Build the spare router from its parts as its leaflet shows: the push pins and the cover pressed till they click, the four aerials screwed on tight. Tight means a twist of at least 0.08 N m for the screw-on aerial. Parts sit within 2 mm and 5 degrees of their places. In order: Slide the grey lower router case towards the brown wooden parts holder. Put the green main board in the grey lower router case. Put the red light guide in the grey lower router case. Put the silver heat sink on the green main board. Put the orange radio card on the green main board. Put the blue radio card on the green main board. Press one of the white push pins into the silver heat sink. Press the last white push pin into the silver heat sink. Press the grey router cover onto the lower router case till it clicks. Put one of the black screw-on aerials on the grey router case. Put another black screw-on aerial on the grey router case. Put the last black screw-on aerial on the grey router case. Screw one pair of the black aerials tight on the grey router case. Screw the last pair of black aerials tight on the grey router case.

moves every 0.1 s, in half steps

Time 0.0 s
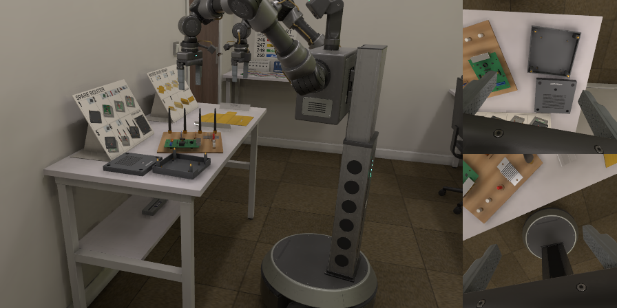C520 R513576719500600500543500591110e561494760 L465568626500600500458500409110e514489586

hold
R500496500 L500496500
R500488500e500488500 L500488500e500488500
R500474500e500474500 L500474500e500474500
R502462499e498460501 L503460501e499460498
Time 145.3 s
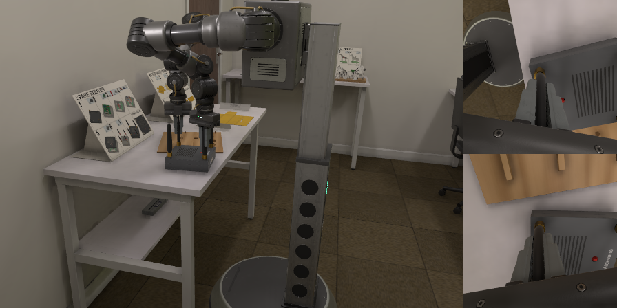C520 R449622650500600500600500503010e463518699 L479621611500600500424500565011e432522588

R500500500500616500500 L500500500500616500500
R500500500500616500500e504524513 L500500500500616500500e504494504
R502500499500618500500 L502500499500618500500
R502500499500616500500 L502500499501618502500
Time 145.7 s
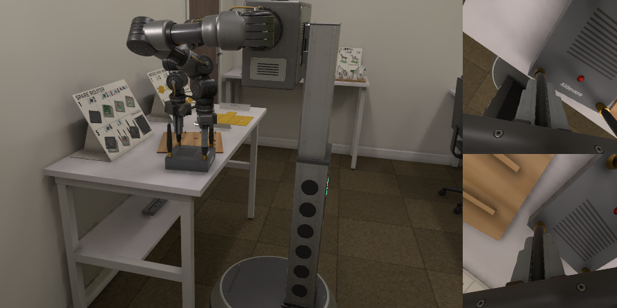C520 R449622650500600500573500431010e464523701 L479622611500600500492500600011e432521588

R502500499500616500500 L502500499500616500500
R502500499500616500500e506526508 L500500500500616500500
R502500499500618500500e501504502 L500500500500618500500
R502500499500616500500 L502502499500616500500
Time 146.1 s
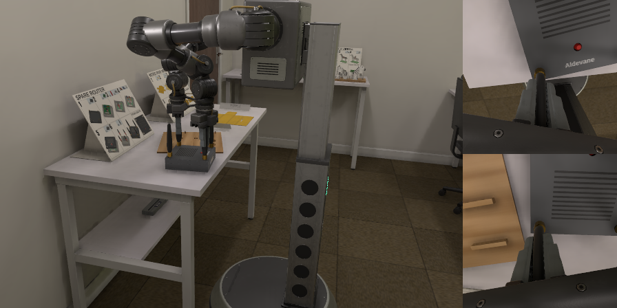C520 R449622650500600500503500400010e465527703 L479622612500600500565500576011e432521588

R501500497500616500500e498494496 L502502499500616500500e501496506
R501500497500616500500e500498500 L500502500500616500500
R503500496500618500500e499498498 L500502500500618500500
R503500496500618500500e500500500 L500502500502618499500
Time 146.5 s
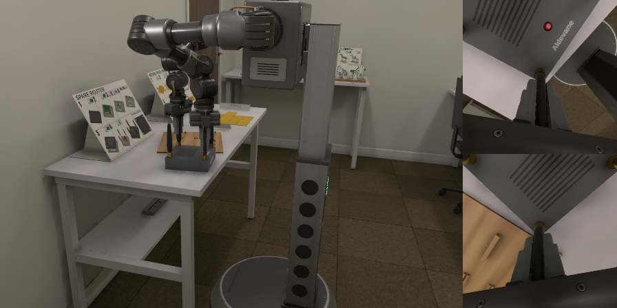C520 R449622650500600500431500427010e465527703 L479622612500600499600500508011e432520589

R503500496500616500500 L500502500502616499500
R503500496500616500500e499494498 L500502500500618500500
R501500497500616500500 L500502500500618500500
R500500496500616500500e498492496 L500502500502616499500
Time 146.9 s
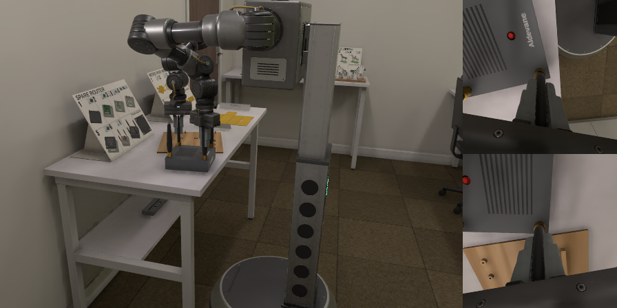C520 R449622650500600500400500497010e465527703 L479622612500600499576500435011e432520590

R500500496500618500500 L500502500502616499500
R500500496500616500500e498500496 L500502500500616500500e502496504
R501500497500616500500e499498498 L500502500500616500500
R501500497500616500500 L500502500500616500500
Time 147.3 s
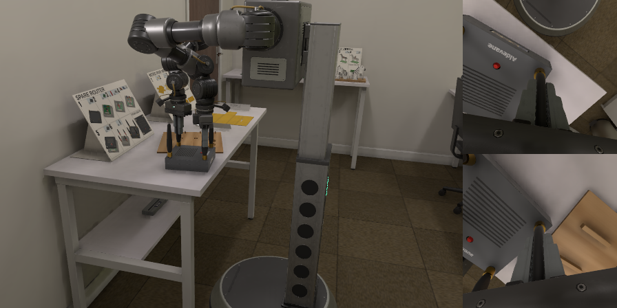C520 R449622650500600500428500569010e465527703 L479622611500600500507500400011e432519590

R501500497500616500500 L500502500502616499500
R499500498500616500500e504514503 L500502500500616500500e498500501
R499500498500594500500e499496498 L500502500500594500500
R499500498500554500500 L500502500500552500500
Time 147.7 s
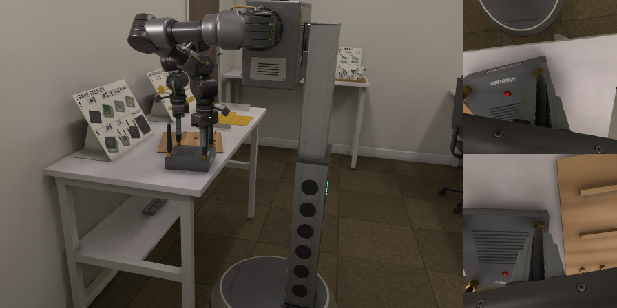C520 R449622650500600500493500600010e465529703 L479622611500600500438500421011e432519590

L500502500500518500500
hold
hold
R500500500500498500523 L500502500500498500523
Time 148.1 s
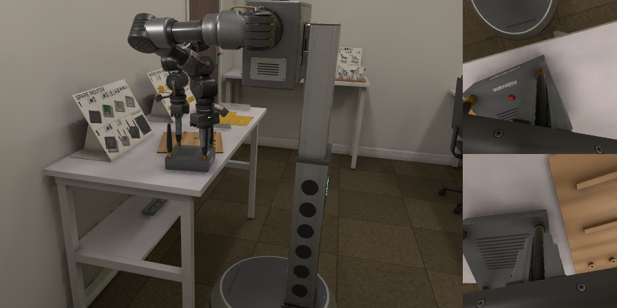C520 R449622650500600500501500600010e465529703 L479622611500600500432500427011e432519590

hold
hold
hold
R500500500
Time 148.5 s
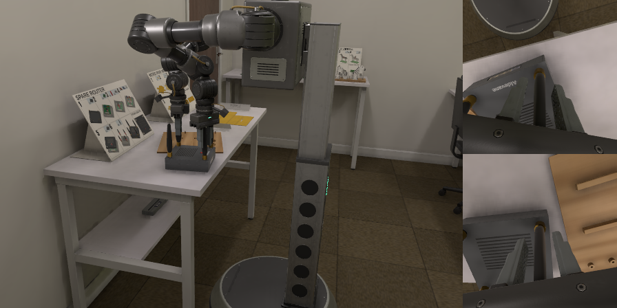C520 R449622650500600500500500600033e465529703 L479622611500600500432500426034e432519590

hold
R500500500500494500500 L500498500500492500500
R500500500500458500500e497484499 L500500500500456500500
R500500500500416500500 L500500500500416500500
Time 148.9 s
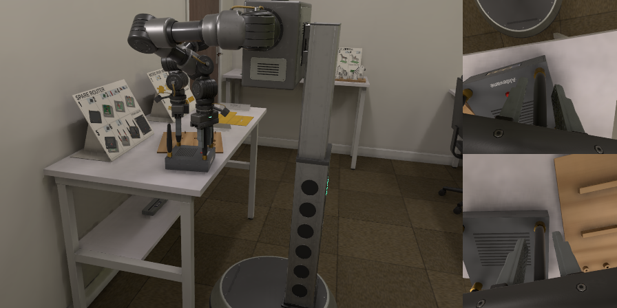C520 R449622650500600500483500599033e465528703 L479622611500600500446500416034e432519590

R500500500500388500500 L500500500500390500500e500500500
R502500499500382500500 L500500500500384500500
R500498500500384500500 L500500500500384500500
R500500500500384500500e494468487 L502500499500384500500
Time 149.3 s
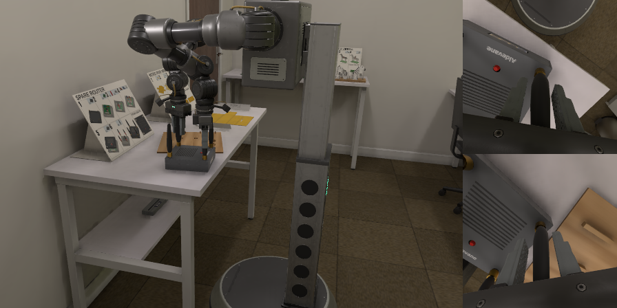C520 R449622650500600500419500558033e464523701 L479622612500600500521500402034e432520590

R500500500500384500500 L500500500500384500500
R500500500500384500500 L500500500500382500500e499500498
R500498500500384500500 L500498500500384500500
R500500500500384500500 L502500499500382500500
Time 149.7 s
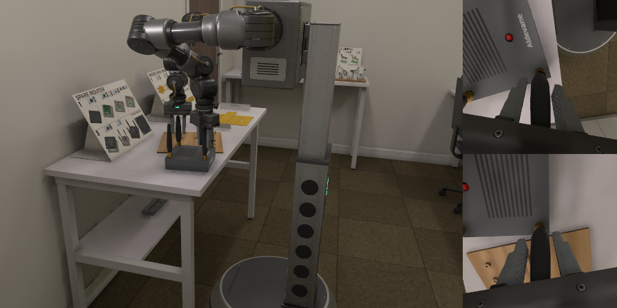C520 R449622650500600500401500484033e463517698 L479622611500600500584500446034e432520589

R502500499500382500500e495470480 L502500499500382500500e499502498
R500500500500382500500e496478487 L500500500500382500500
R500498500500384500500e497490495 L498500501501384502500
R500500500500386500500e502502504 L500500500500384500500
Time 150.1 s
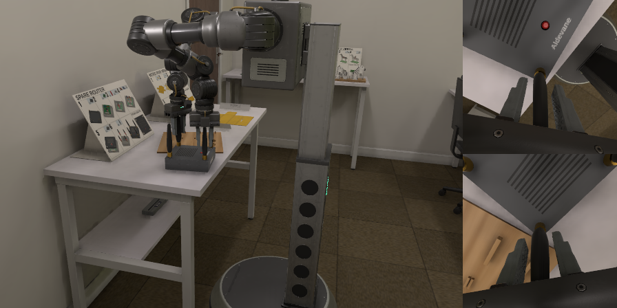C520 R449622650500600500442500419033e462513695 L479622611500600500598500522034e432520589

R500500500500384500500 L501500502500384500500
R500500500500384500500e500500500 L500500500500384500500
R500498500500382500500 L500498500500382500500
R500500500500382500500e503504505 L499500498500382500500
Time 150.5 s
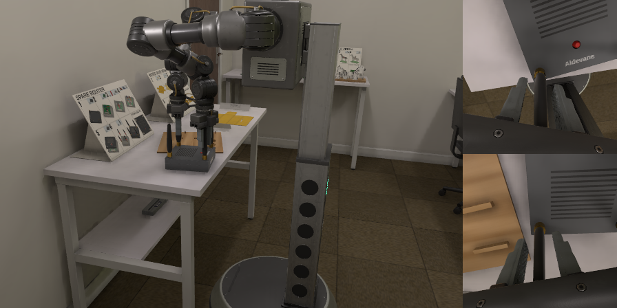C520 R449622650500600500516500401033e462513695 L479622611500600500554500584034e432521588

R500500500500384500500e499504503 L500500500500384500500
R500500500500382500500e502510508 L500500500500384500500
R500500500500384500500 L501500502500384500500
R502500499500382500500e500502504 L502500499500382500500e502500504
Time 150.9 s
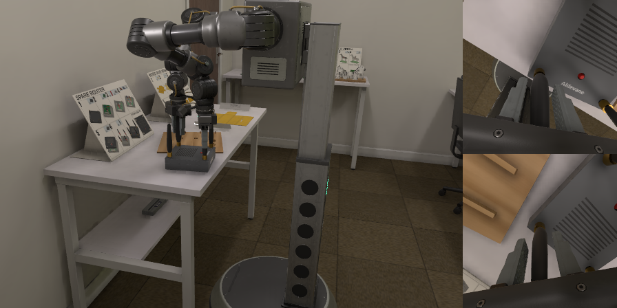C520 R449622650500600500581500442033e462513695 L479622612500600500478500598034e431522587

R502500499500382500500 L502500499500382500500
R500500500500382500500e500506504 L502500499499384498500
R498500501500384500500 L501500502499384498500
R500500500499384498500e500506504 L500500500500382500500
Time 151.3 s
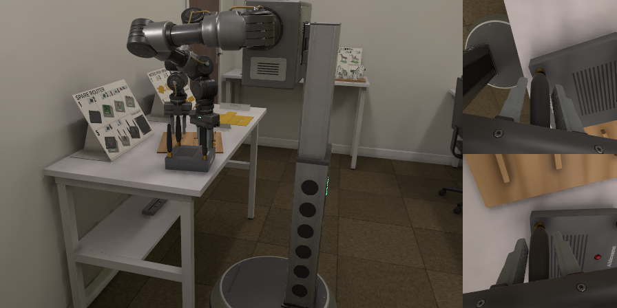C520 R449622650500600500599500517033e462513695 L479622612500600500416500554034e431522587

R500500500499384498500 L500500500500382500500
R502498499500382500500 L500500500500382500500e498498501
R500498500500382500500 L500498500500384500500
R502500499500390500466 L500500500500390500466
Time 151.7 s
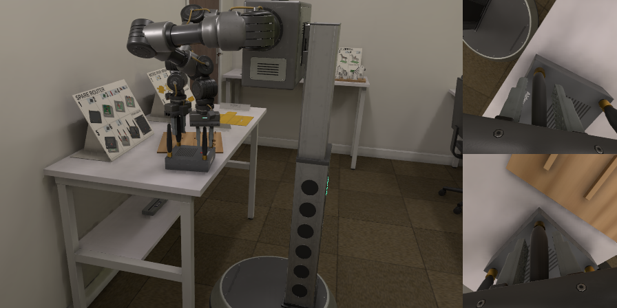C520 R449622650500600500558500582033e462510693 L479622611500600500402500478034e432523588

R500500500500428500500 L502500499500428500500
R500500500500468500500 L500500500500468500500
hold
hold
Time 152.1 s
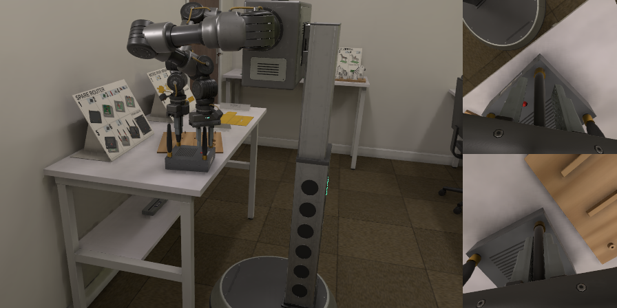C520 R449622650500600500538500593011e462508691 L479622611500600500410500457034e432523587

hold
hold
hold
hold
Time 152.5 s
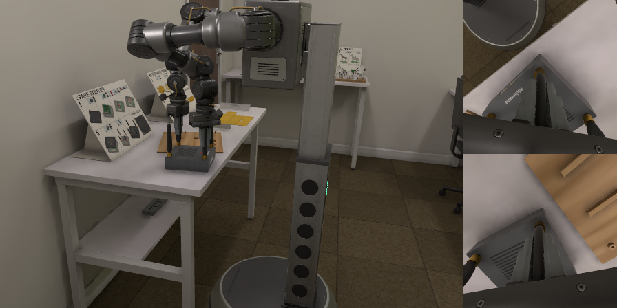C520 R449622650500600500538500593011e462508691 L479622612500600500410500457011e431523587

hold
R500500500500506500500 L500500500500506500500
R500500500500544500500 L500500500500542500500
R500500500500584500500 L500500500500584500500e502494504
